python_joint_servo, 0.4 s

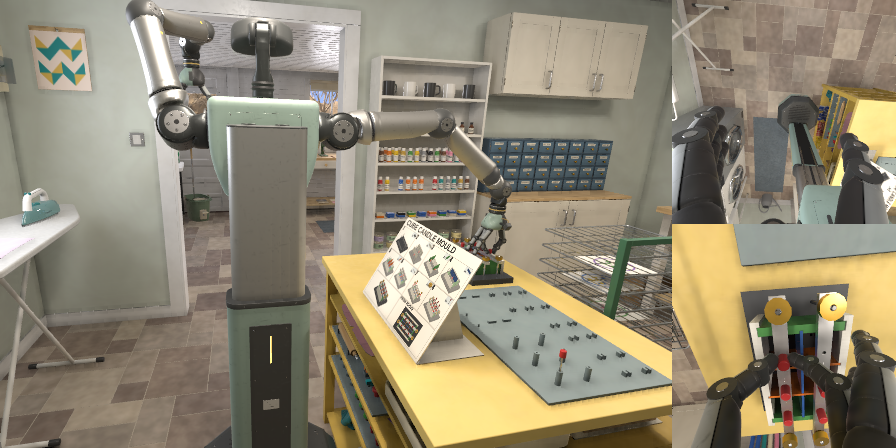R joints -6 101 -81 55 -4 47 0, 105 -863 948, 0 3 -100, 1 100 3, 8, tips 0 -15 144, 23 81 144, 0 11 146, -23 84 143. L joints 161 19 -142 88 -83 64 -139, 503 220 1435, 0 0 -100, 0 -100 0, 126, tips 0 76 145, 23 -74 147, 0 -74 147, -23 -74 147. Torso joints 864. Base. Camera -1168 61 1432, 94 -23 -26, -23 -97 3
right.servo_j([-0.106, 1.766, -1.408, 0.966, -0.063, 0.824, -0.003])
right.gripper.move(0.008)
right.move_thumb(0.000, -0.015, 0.144)
right.move_index(0.023, 0.081, 0.144)
right.move_middle(0.000, 0.011, 0.146)
right.move_ring(-0.023, 0.084, 0.143)
left.servo_j([2.808, 0.329, -2.485, 1.536, -1.450, 1.112, -2.431])
left.gripper.move(0.126)
left.move_thumb(0.000, 0.076, 0.145)
left.move_index(0.023, -0.074, 0.147)
left.move_middle(0.000, -0.074, 0.147)
left.move_ring(-0.023, -0.074, 0.147)
torso.move(0.864)
base.move(0.000, 0.000, 0.000)

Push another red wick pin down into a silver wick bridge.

right.servo_j([-0.121, 1.742, -1.392, 0.941, -0.065, 0.826, -0.007])
right.gripper.move(0.000)
right.move_thumb(0.000, -0.006, 0.141)
right.move_middle(0.000, -0.004, 0.140)
right.move_ring(-0.023, 0.089, 0.140)
left.servo_j([2.807, 0.324, -2.483, 1.534, -1.450, 1.114, -2.430])
